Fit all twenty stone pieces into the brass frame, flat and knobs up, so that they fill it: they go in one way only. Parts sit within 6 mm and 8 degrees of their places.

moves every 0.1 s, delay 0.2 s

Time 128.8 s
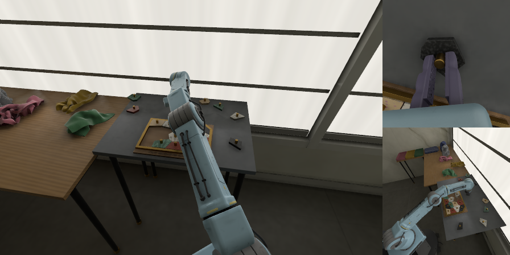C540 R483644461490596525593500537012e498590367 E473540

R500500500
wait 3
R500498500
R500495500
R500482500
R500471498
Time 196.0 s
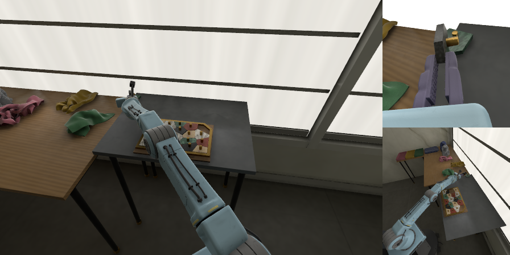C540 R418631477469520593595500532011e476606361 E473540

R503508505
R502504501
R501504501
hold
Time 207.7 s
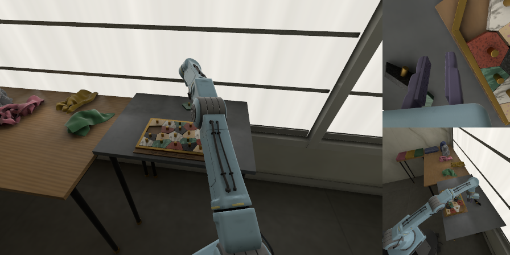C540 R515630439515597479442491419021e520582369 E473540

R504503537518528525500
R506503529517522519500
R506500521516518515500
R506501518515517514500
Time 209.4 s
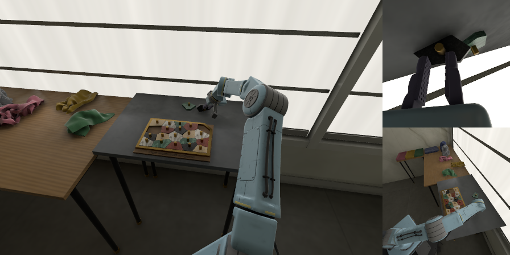C540 R519639459459582541410472466021e554571361 E473540

R498508504
R499504502500500500486
R500502501
hold
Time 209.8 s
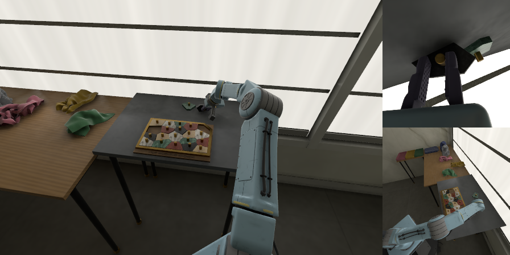C540 R518644461460581542410473466021e553575364 E473540

hold
hold
hold
hold
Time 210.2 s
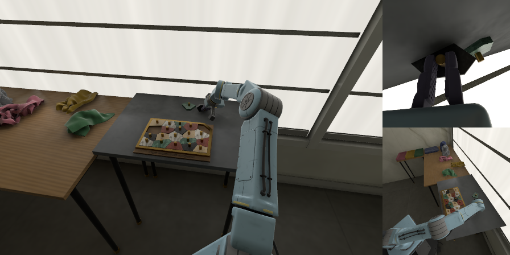C540 R518644461460581542410473466012e552575364 E473540

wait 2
R500500500
R500498500
R500492500
R500482500
R499473495494503498500
R498469486486509496500
R496473477479514494500
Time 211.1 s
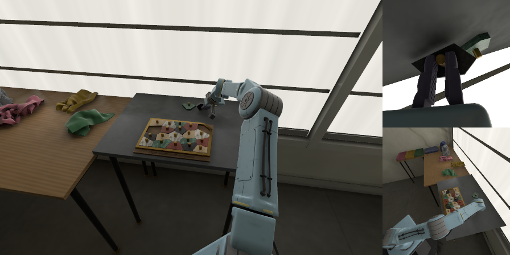C540 R518640461460581542410473466012e552574363 E473540

R496482473473517494500
R495489472471519495500
R495493473471519498500
R496493473471519500500
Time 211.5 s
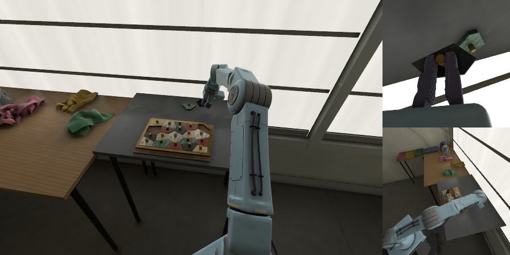C540 R517629453472593522404473492012e540566362 E473540

R497495475471518502500
R497496475470518504500
R498498475471519506500e506528514
R498499473469521509500e516524510
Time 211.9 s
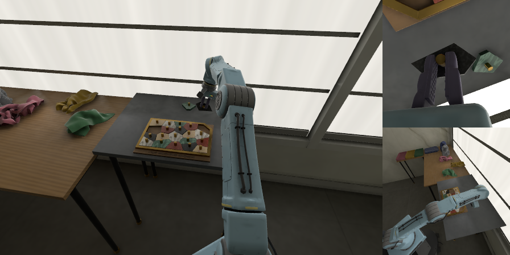C540 R515626441475596489407479530012e533572365 E473540

R500499470466523514500
R501500471466524517500
R503501475473520516500
R503509481481514512500
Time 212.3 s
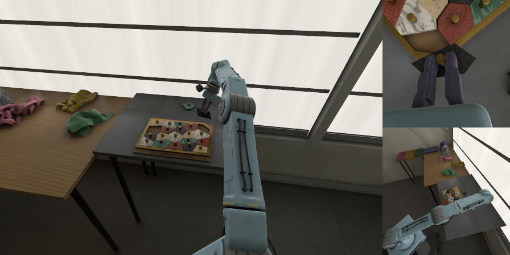C540 R514626429454579458424490565012e538582369 E473540

R501527490489508507500
R500535496495504504500
R500522498
hold
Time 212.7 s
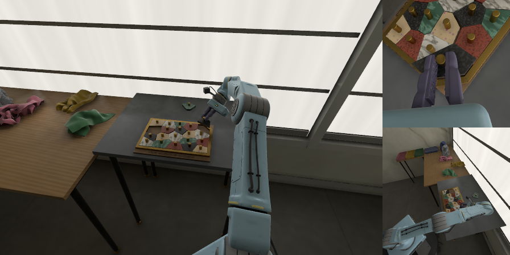C540 R515631422432555451441500581012e547582368 E473540

R500499500
hold
hold
R500501501500499499500
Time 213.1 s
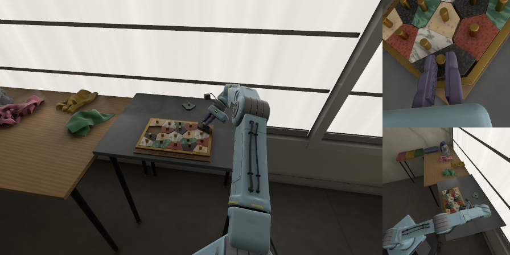C540 R515636421431553451443500582012e548584369 E473540

R501503501501498499500
R500505500
R500505500
R500505500
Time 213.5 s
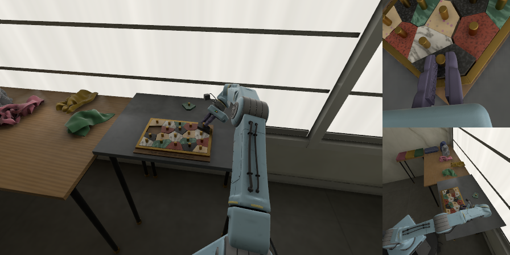C540 R515637421432554451441500581012e547585369 E473540

R501505500
R501504500
R501503501
R501502500
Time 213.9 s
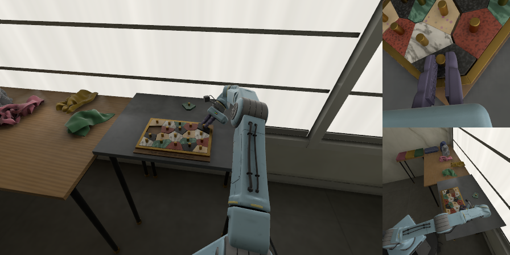C540 R515639421432554451441500581012e547586369 E473540

R501502500
hold
R501501500
hold
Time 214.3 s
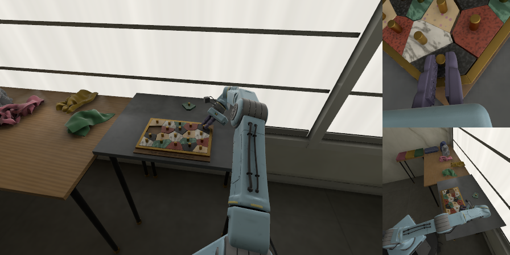C540 R515641422432554451441500581012e548587370 E473540

hold
R501501500500500500514
R501501500500500500509
hold
R500500500
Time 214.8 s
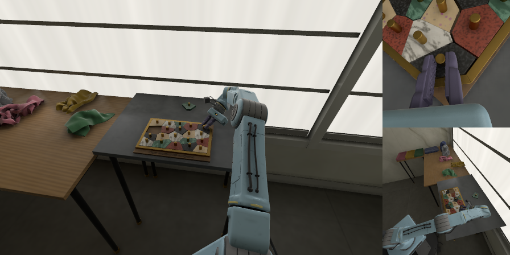C540 R515641422432554451441500581018e548587370 E473540

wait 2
R499492500
R498479502
R495477510501505498500
R493486522502516496500
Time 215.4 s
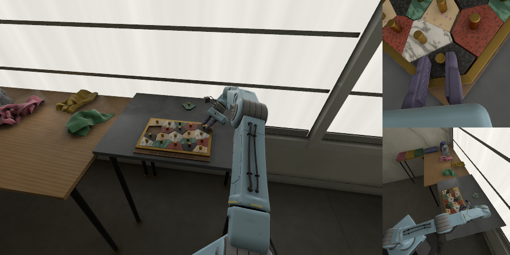C540 R515640422432554451441500581021e547586369 E473540

R490495535503527494500
R488497545503535492500
R486497551502539490500
R486499555501543489500
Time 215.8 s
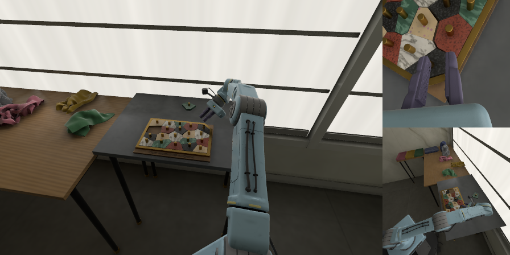C540 R512633431426559468460500592021e545582368 E473540

R486501555500543488500
R486502552498541489500
R488503546498537491500
R490504542497534492500
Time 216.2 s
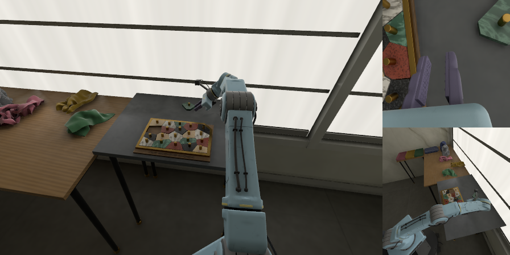C540 R506633453431572513519501598021e534578368 E473540

R491506534497527494500
R493507528498522496500
R495507522498518497500
R496505512499510498500
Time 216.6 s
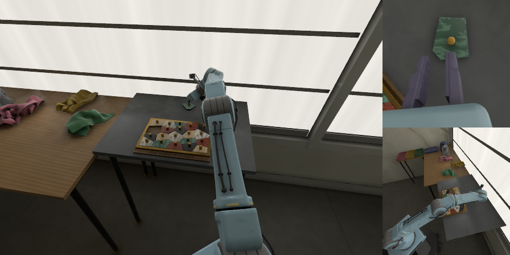C540 R501634471453580537563501578021e522586371 E473540

hold
hold
hold
hold
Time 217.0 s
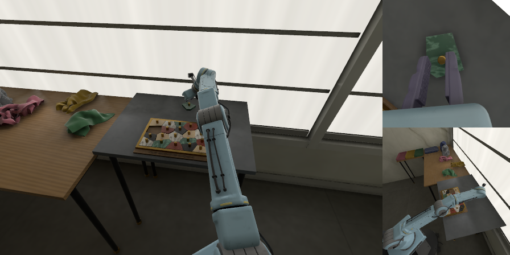C540 R499636477462582543575500566021e520595373 E473540

R500502500
R500510499
R500518498500500499500
R499517498
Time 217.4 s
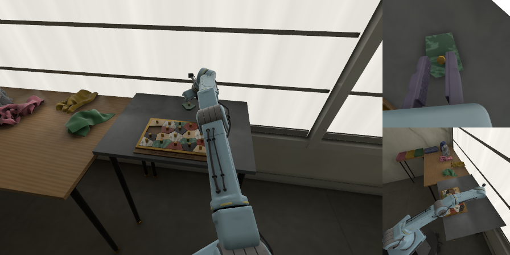C540 R499637477462582543575500566021e520595373 E473540

R499512498
R499507499
R499503499500500500486
hold
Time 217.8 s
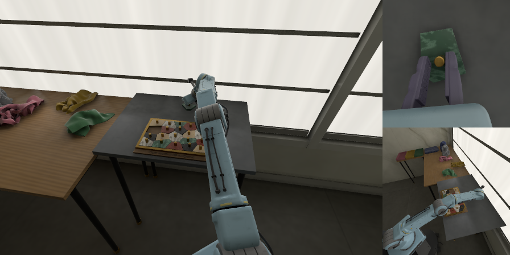C540 R499643476463582543575500566021e518594373 E473540

R500500500
hold
R500500500
hold
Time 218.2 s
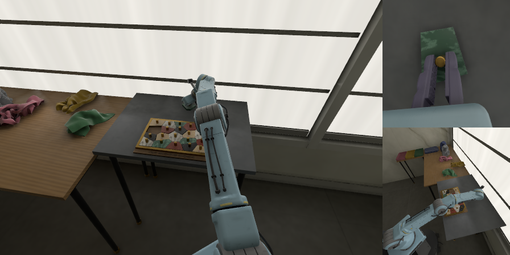C540 R499644476463582543575500566012e518593373 E473540

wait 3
R500499500
R500496500
R500482500
R499470498500499500500
R492468489500496500500
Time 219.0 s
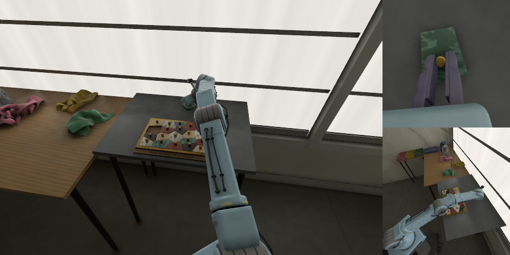C540 R499643476463582543575500566012e518593372 E473540

R483474478500491500500
R473483466500487500500
R468491460500485500500
R465496456500483500500
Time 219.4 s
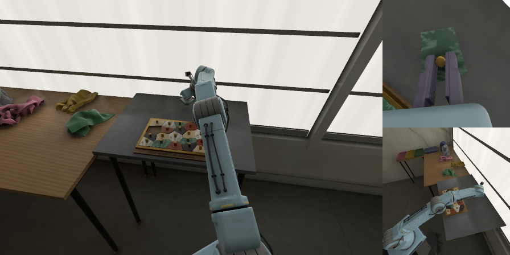C540 R495631471460582540570499571012e516583369 E473540

R465498453499481500500
R464499451499481500500
R463500451499481500500e496474481
R462502452500481500500
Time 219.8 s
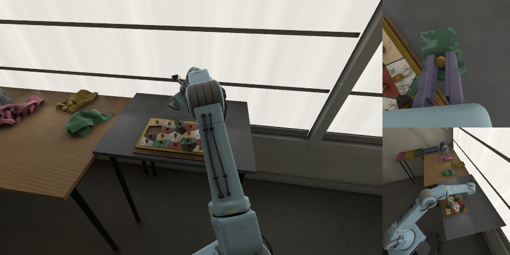C540 R481629452451582530550499586012e510564359 E473540

R464503453500481500500
R469504460499484500500
R476504469499488500500
R486513481499493500500
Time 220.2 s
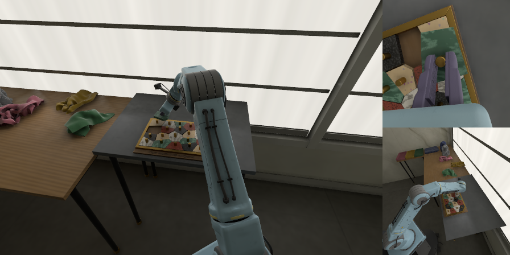C540 R465630431445582515524499597012e508554351 E473540

R493523491500496500500
R498521498
hold
hold
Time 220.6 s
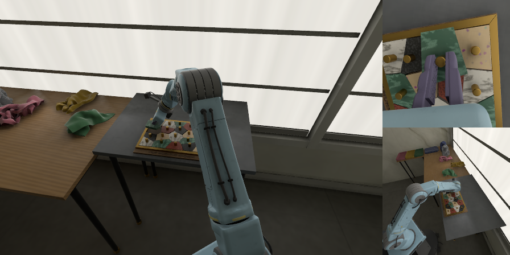C540 R457635422444582507512499599012e506553350 E473540

hold
hold
R501501498
R501502497500501500500
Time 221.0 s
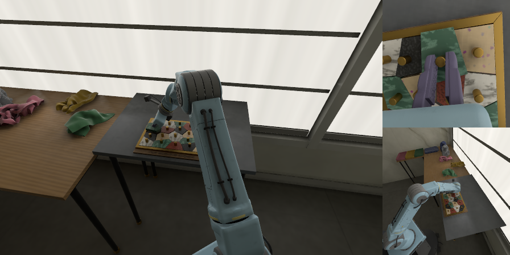C540 R457637422443582507511499599012e506554350 E473540

R501503497
R500505499
R500506500
R500505500
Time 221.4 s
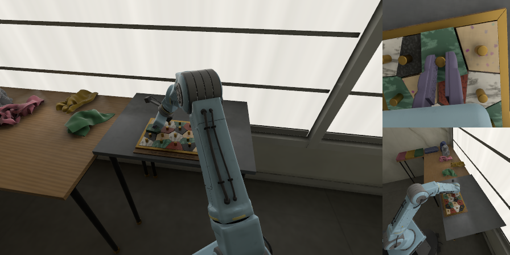C540 R458639421444582508512499599012e506554350 E473540

R501504500
R501504500
R500503500
R500502500
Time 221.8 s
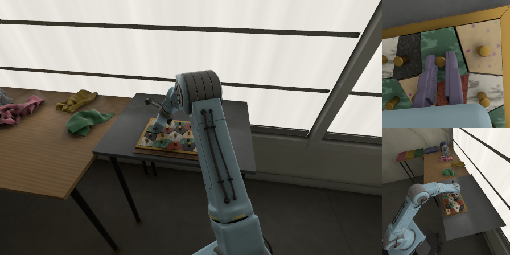C540 R458641421444582508512499599012e506555351 E473540

R500502500
hold
hold
R500501500500500500515
R500501500500500500509
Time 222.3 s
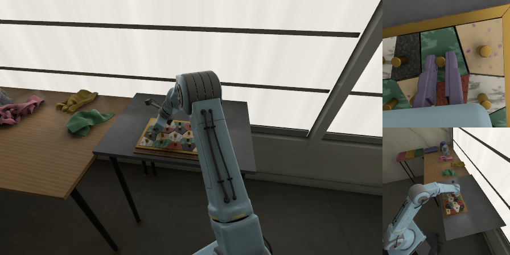C540 R458642421443582508512499599012e506555351 E473540

hold
hold
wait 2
R500495500
R501483502
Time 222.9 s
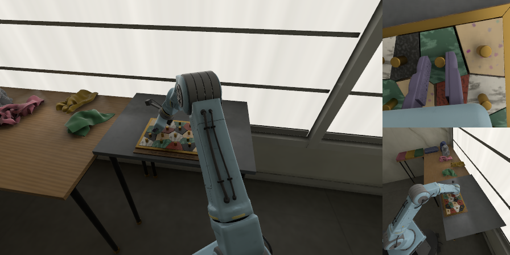C540 R458642421444582507512500599021e506556351 E473540

R503469499499500497500
R506458489498500489500
R508453476497500480540
R511458465496500470540
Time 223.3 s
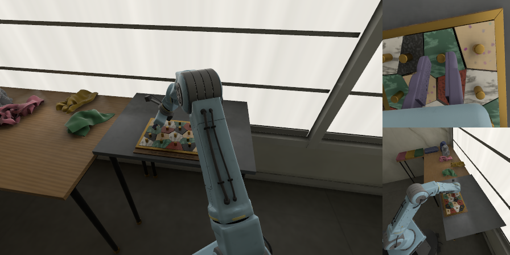C540 R458635421445583507512500599021e506552349 E473540

R514467463495500466540
R512475469496500471540
R510484479498501479528
R505493489499501489500
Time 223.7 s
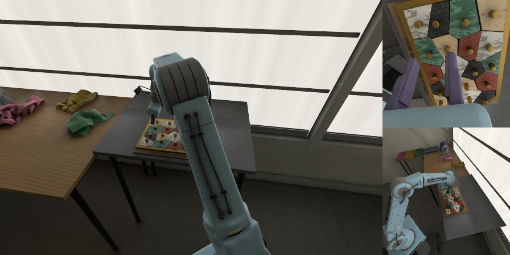C540 R463617408481598502512500599044e495542333 E473540

hold
hold
hold
hold
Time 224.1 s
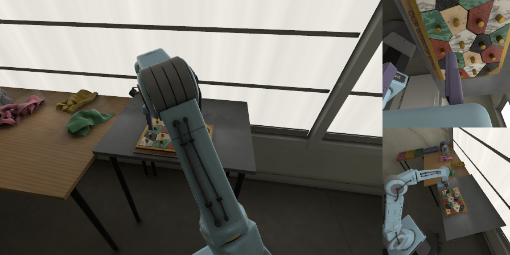C540 R466613402500600500513500599072e491540327 E473540

hold
hold
hold
hold
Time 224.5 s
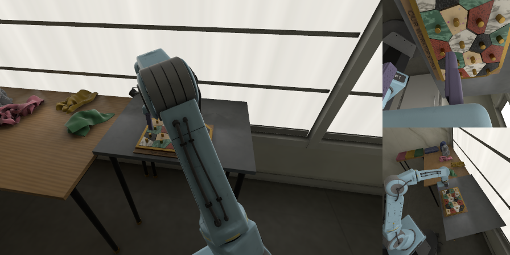C540 R466613402500600500513500599072e491540327 E473540

hold
hold
hold
hold
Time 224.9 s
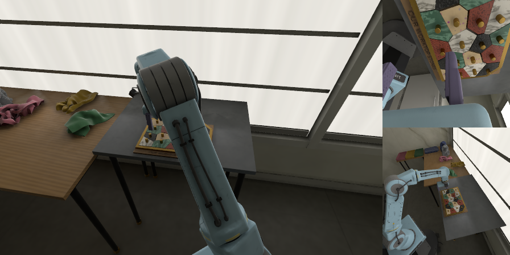C540 R466613402500600500513500599072e491540327 E473540

done
